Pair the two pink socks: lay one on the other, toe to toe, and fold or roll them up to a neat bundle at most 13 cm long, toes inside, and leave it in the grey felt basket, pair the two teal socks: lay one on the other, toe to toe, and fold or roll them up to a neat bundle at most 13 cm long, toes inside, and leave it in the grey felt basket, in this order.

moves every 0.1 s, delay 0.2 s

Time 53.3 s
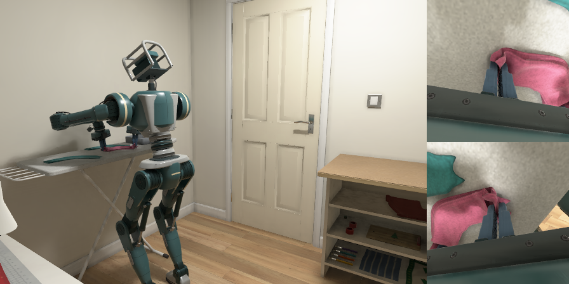C510 R366595747490600500599510499005e425538800 L325601725513598518556478580004e297546643

R471484499501496498500 L500495501518500487500
R473489497502491496500 L501495501515500489500
R477496493504483492500 L501497501509500494500
R480502490506476487500 L500499501504500497500
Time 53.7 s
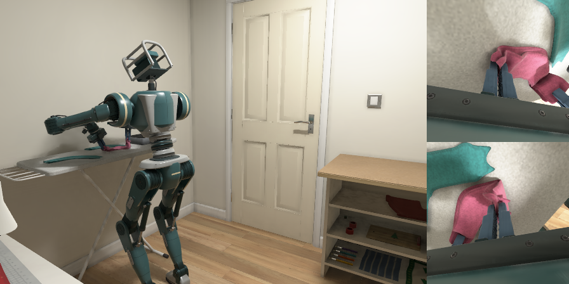C510 R354588746493600501600507506005e414534796 L325598725530586541549449571004e299549628

R481506489505472485500
R482508489504473485500
R484512489502479489500
R486515490501486493500
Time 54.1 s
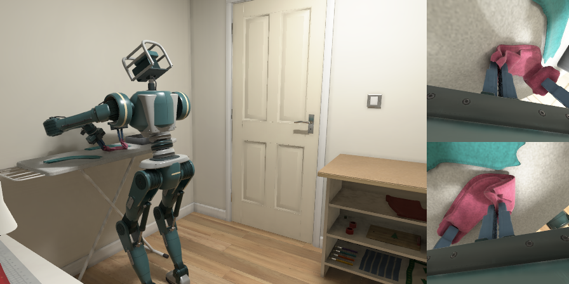C510 R345590742513599510589484543005e396532784 L325598726532584544548446569004e299550627

R488515492501493496500
R490513494500498499506
R492508495
R494505495500500500520
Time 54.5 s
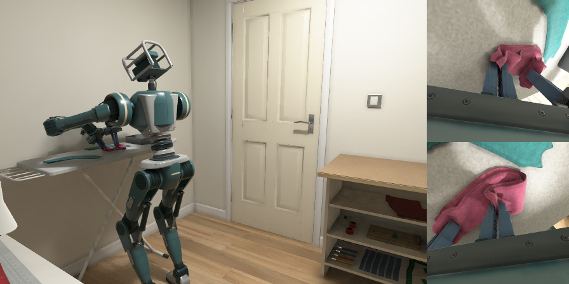C510 R340596738518598512581478555005e390534777 L324598725532584544548445569004e299550626

R493503494
R492500494502501499510
R491494493
R493486494
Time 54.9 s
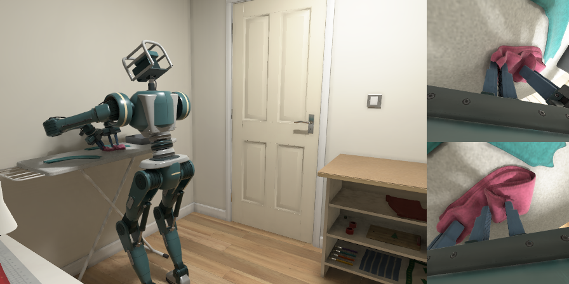C510 R337597737516598511581481556030e389535775 L324598725534582546546443568004e300550625

R502475499500502500500
R513466505498501503508
R529468517496501506500
R541478527494501509512
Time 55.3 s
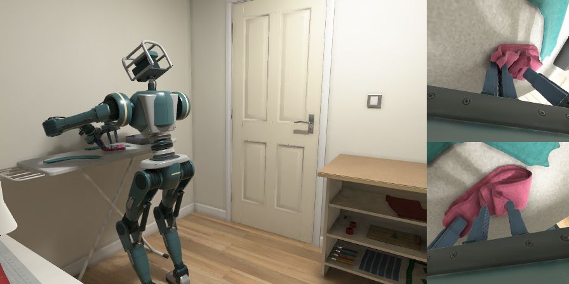C510 R339587737513599509581484556038e391531779 L325598725532583545548445569004e299550626

R537486524494501509500
R526491516496501506500
R513496508498500503500
R504499503
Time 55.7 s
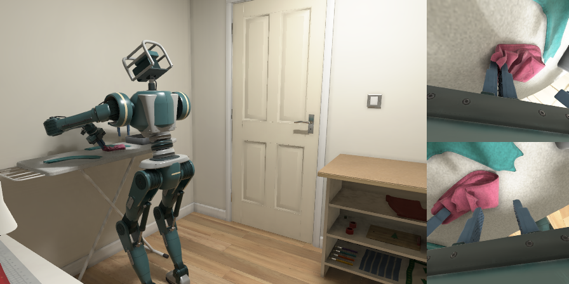C510 R353580747500600501583499556050e411529794 L325598726532584544548446569004e299550627

R501500501
hold
hold
R506499507500506500500 L501496501
R512499516500514500504 L502492502
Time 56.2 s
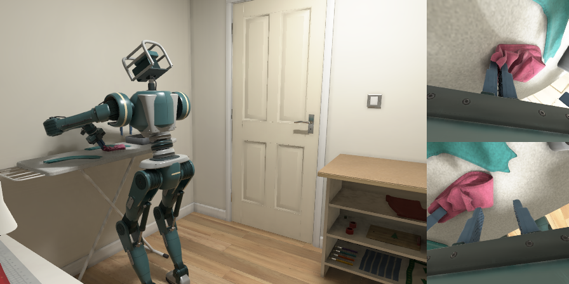C510 R355580748500600500583500556050e413529795 L325598726532584544548446569004e299550627

R520498528500522500500 L504486505499500502500
R527496537499529500505 L506482508495500504500
R531496541499533500500 L509482513487500509500e493483540
R532496542500534500506 L511484517481500514500e495476561
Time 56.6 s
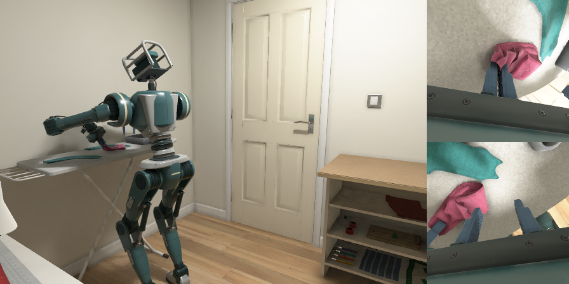C510 R361579757500600500594500533058e426529800 L326593727530585543549448570004e298548631

R532496542500534500500 L511485519477501518500
R531496541500533500505 L513486518475502520500
R529497539500531499500 L516491517477507521500
R528497537500530499504 L518497516481514521500
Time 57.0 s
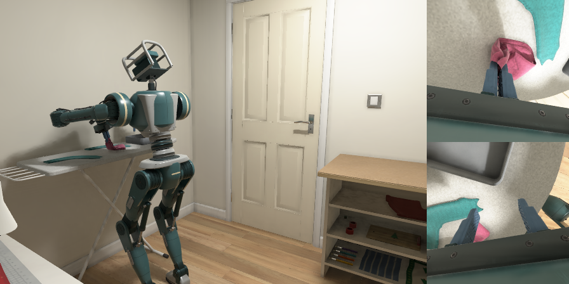C510 R375577775499600500598500481069e447529804 L331586735510598515558482580004e299536661

R526496535500529500500 L520502514483519520500e532482560
R525496534500527500504 L521505513483520518500e536476552
R524497531500525500500 L520509512486517513500e536477543
R522498528501523500504 L517512511490512508500e532486533
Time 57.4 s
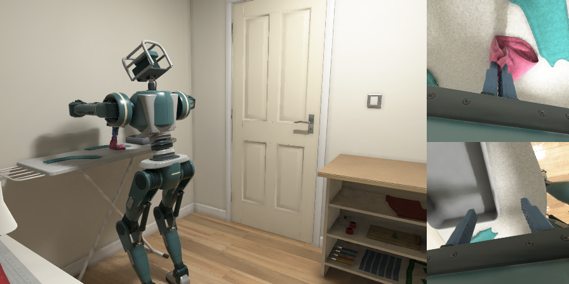C510 R387575792500600500580500440078e462529802 L339586741479597486572525564004e313527688

R517498524501519500500 L513515508495506504500e521499520
R513498519500515499500 L511515507499502501515
R508498511500509499500 L509510505500500500505
R504499504 L507505504500500500511
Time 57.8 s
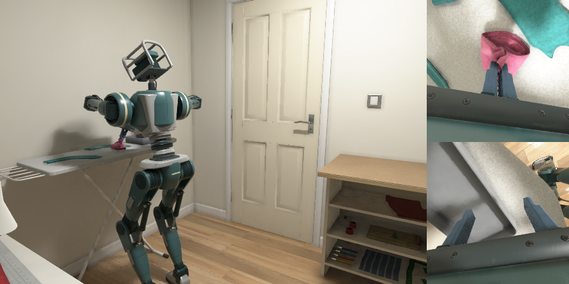C510 R395575804500600500556500417082e470528801 L346591746465591478577541549006e323525698

R501500501 L506502504
R500500500500500500505 L507501504501500500524
L510500506
R500500500500500500514 L512498508500500500500
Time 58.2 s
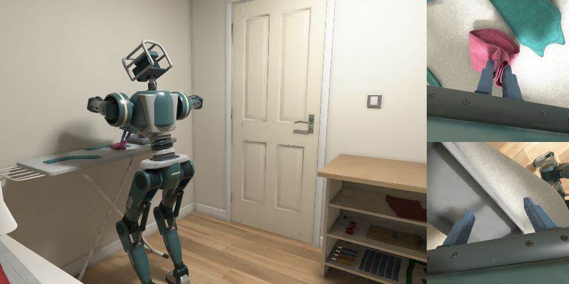C510 R397574806501600500551500414082e471528800 L349594748465591478577541549024e325526701

L512491508
R499500500500500500509 L510484506501500499500
L498476499504500494500
L484471490507500489500e467481472
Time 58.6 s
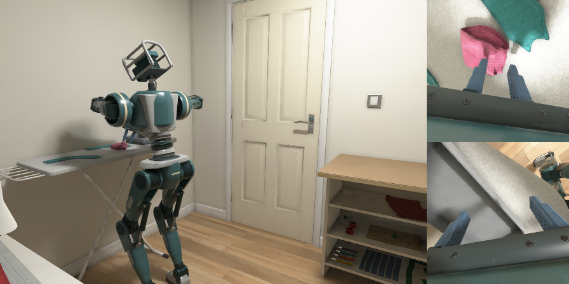C510 R397574806501600500551500414104e471528800 L354591751465591478577541549035e329525703

R498500498 L468474480510500482500e449483450
R496500495 L459479473513500478500e441496431
R485501484e488496503 L458486468511500482500e451504430
R473502472 L462492464507500489500
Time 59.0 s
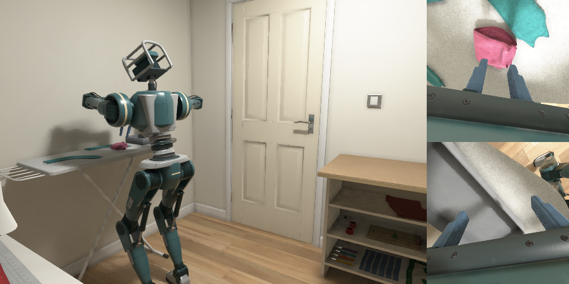C510 R396574805501600500551500414105e470529801 L345579745485598491583518553035e309520683

R465502462 L465495464503500494500
R459503456 L467497463
R457503454 L468499462
R457503453500500501500 L469499462499500501504
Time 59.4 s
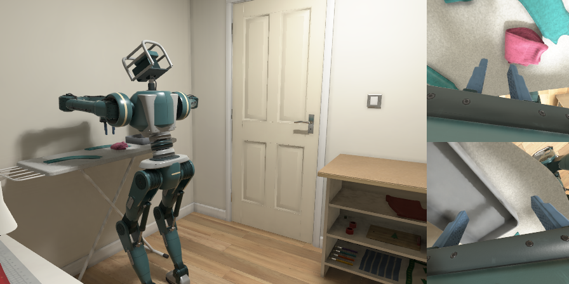C510 R384575792501600500551500414105e454528803 L328576729500600501584499554035e298522657

R456503453e443497495 L469498462e496498456
R456502454e444495491 L468498462
R457502454 L468498463500500500497
R457503454 L469499463
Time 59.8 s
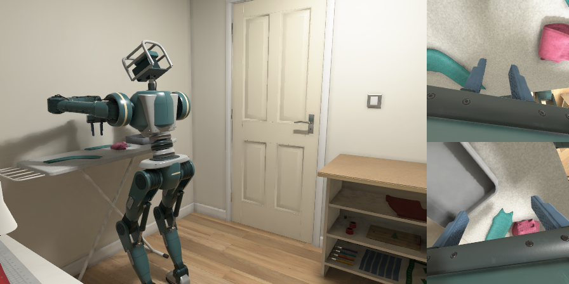C510 R365576771501600500551500414105e429527801 L315575712499600501585500553039e296522637

R458503454 L469499463
R459503456 L470498464
R468503465 L476498472499500500500
R479502476 L484499481
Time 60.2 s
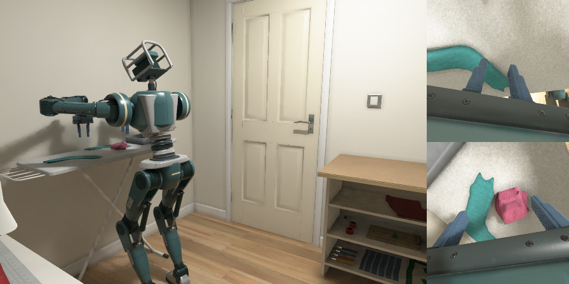C510 R346577750501600500551500414105e405527791 L301574696500600501585500553036e299525618

R489501489 L492500491
hold
L500500500
hold
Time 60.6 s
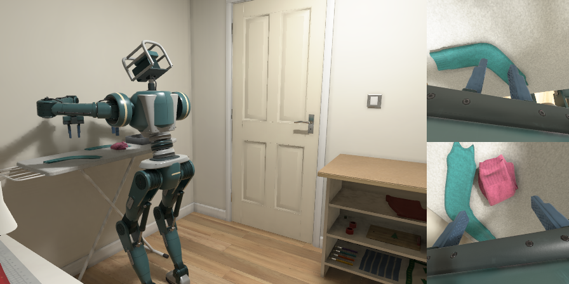C510 R338578741501600500551500414105e398527785 L295574689500600500585500553036e300525614

hold
R502506501
R505514503
R508523506
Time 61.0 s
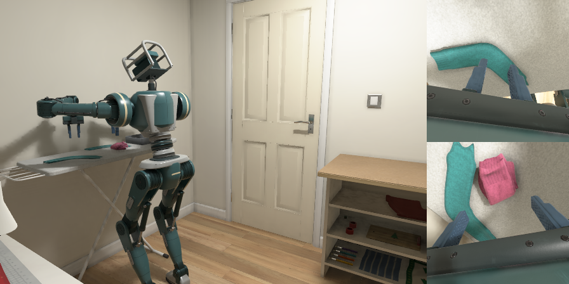C510 R338578741500600500551500414105e399528786 L295574689500600500585500553036e300525614

R509530507
R508532505
R504529502
R501527500
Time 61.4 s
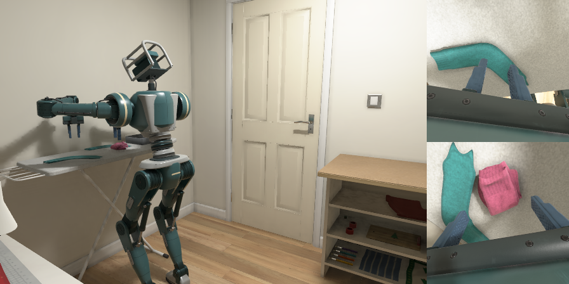C510 R342590743500600500551500414105e402534788 L295574689499600500585500553036e300525614

R500525500500500501500
R500520500
R500512501
R500506500
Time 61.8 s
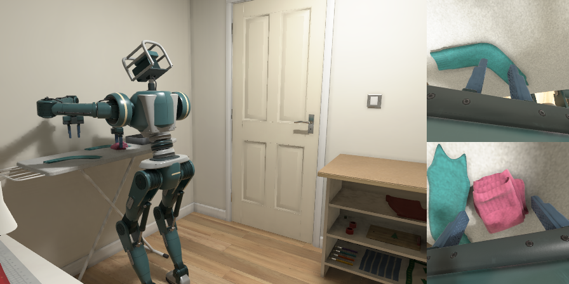C510 R342601744500600500551500414105e403539788 L295574689499600500585500553036e300525614

R500502500
hold
hold
R500501500
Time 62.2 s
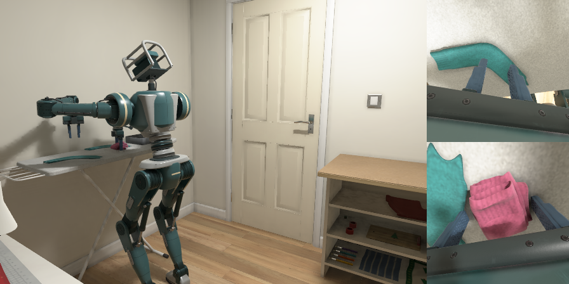C510 R342603744499600500551500414105e403540788 L295574689499600500585500553036e300525614

R500502500
R500502500500500500460
R500502500500500500460
R500502501500500499460
R500502501500500499460
R500502499499500500490
R501502499499500500490
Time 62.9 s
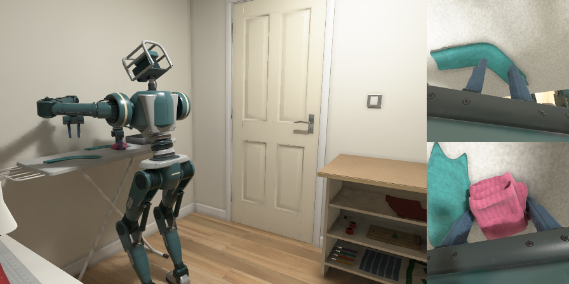C510 R342603744500600501551501414077e402540788 L295574689499600500585500553036e300525614

R501502499499500499490
R500503500500500499490
R501503499499499500490
R502503498499499500490
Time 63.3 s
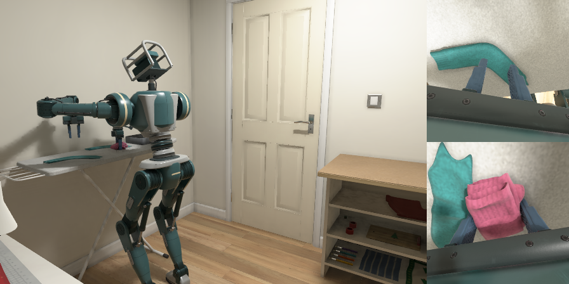C510 R342603744499600501551501414057e402540788 L295574689499600500585500553036e300525614

R501502499499500499490
R501502499499500499490
R501503499499500499490
R502503499499500499490
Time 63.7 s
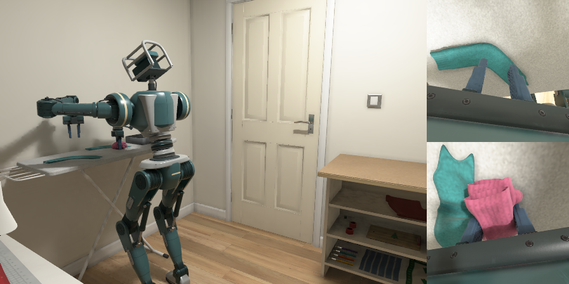C510 R342603744499600501552501414038e403540788 L295574689499600500585500553036e300525614

R502503498499500499490
R501503498499500499490
R501502498499500499490
hold
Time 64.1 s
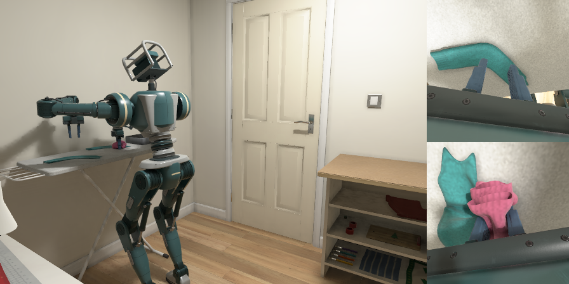C510 R342603744499600501552501414020e402540788 L295574689499600500585500553036e300525614

hold
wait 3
R502494501
R503486503
R504473507
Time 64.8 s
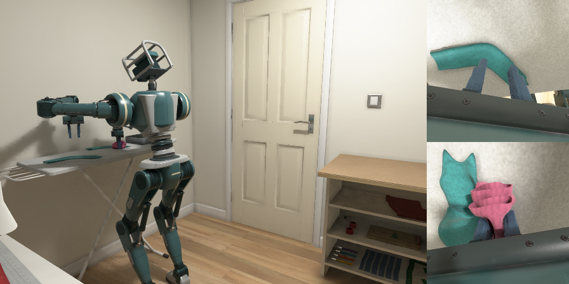C510 R342603744499600500552501414016e403539788 L295574689499600500585500553036e300525614

R507463513
R512461523
R517464532
R521469542 L500500500
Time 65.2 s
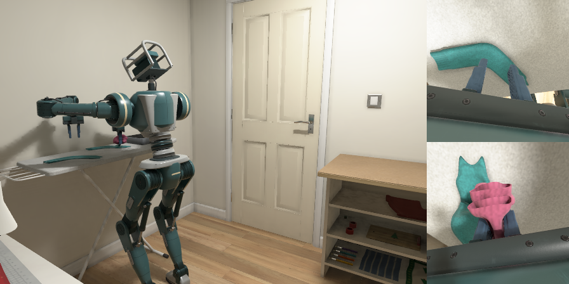C510 R344590749499600500552500414016e408532792 L295574689500600500585500553036e300525614

R525474549500499500500
R527482553500496500500
R528489554500494499500
R528495555500491499500
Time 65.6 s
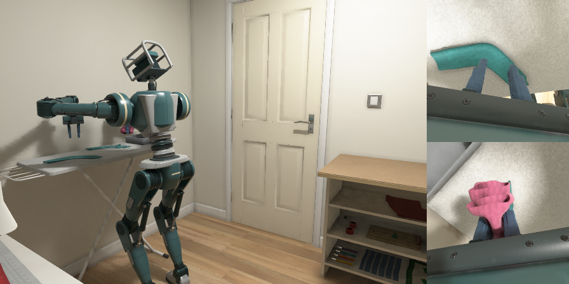C510 R354577768499600500553501415016e425527800 L295574689500600500585500553036e300525614

R529498556500489499500
R529500557500488499500
R529501557500488499500
R529501556500488500500
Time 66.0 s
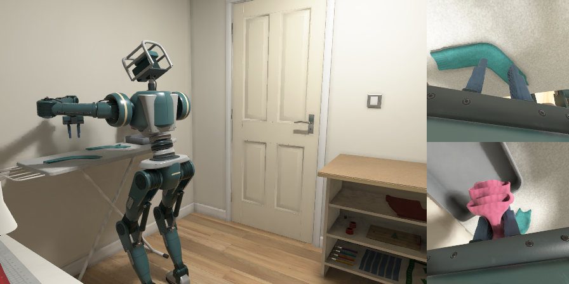C510 R366575793500600499565500424016e442528803 L295574689500600500585500553036e300525614

R529500556500488500500e524497499
R528500554501488499500
R525500550501489499500
R519500538500492500500
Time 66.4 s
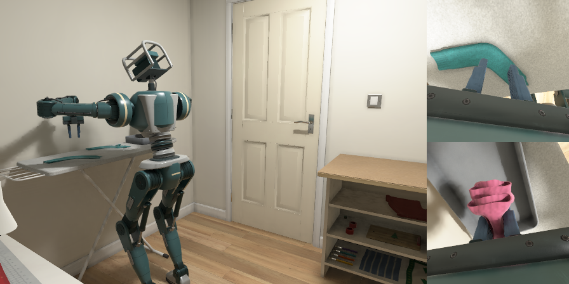C510 R379576818500600499577499437016e453528804 L295574688499600500585500553036e300526614

R513500524500495500500
R506500511501497500500
hold
hold
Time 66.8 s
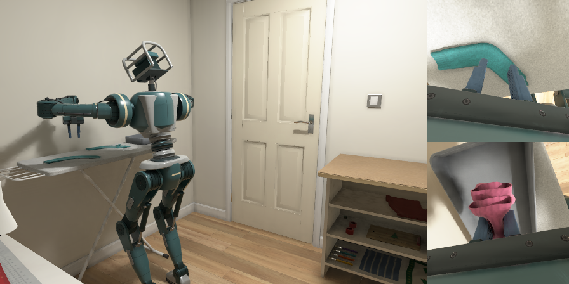C510 R386575833500600499584499445016e455528803 L295574689499600500585500553036e300526614

hold
hold
R497509502
R494520505
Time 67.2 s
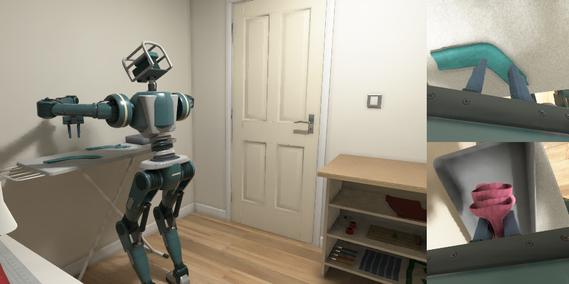C510 R386576833500600499584499445016e455528803 L295574689499600500585500553036e300526614

R493531506500499500500
R493537506
R496536504
R499531502501500500500
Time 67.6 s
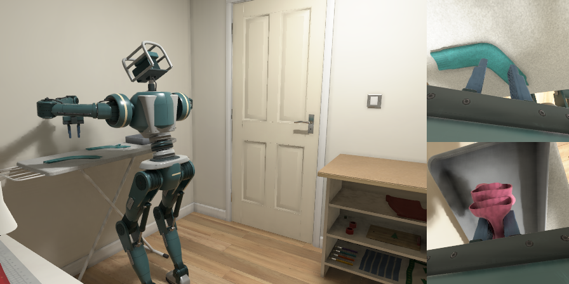C510 R383588835500600499584499446016e451532804 L295574689499600500585500553036e300526614

R500524500
R500517500
R500509500
R500502500500500500540
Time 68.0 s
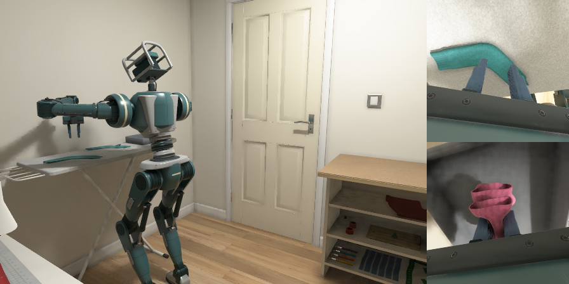C510 R383599836500600500584500446016e450536803 L295574689499600500585500553036e300526614

R500500499500500500540
R500499500500500500540
R500500500500500500540
R500500500500500500540
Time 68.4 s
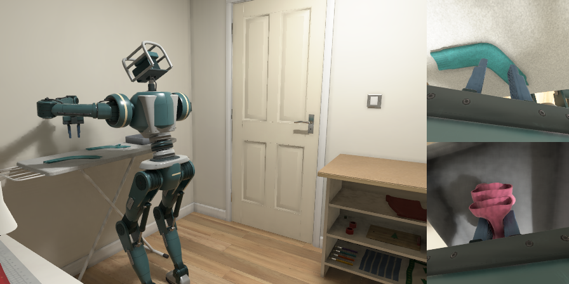C510 R383600836500600500584500446016e450537803 L295574689499600500585500553036e300526614

R500500500500499500540
R500500500500499500540
R500500500500500500540
R500500500500500500537
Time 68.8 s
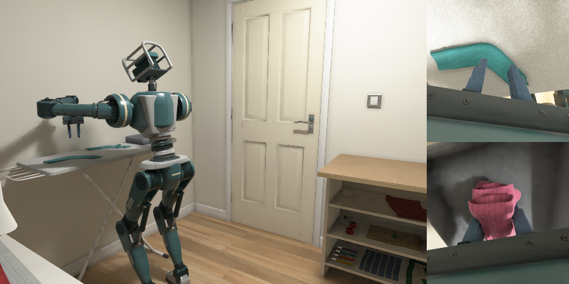C510 R383600836500600500584500446048e450537803 L295574689499600500585500553036e300526614

hold
hold
hold
hold
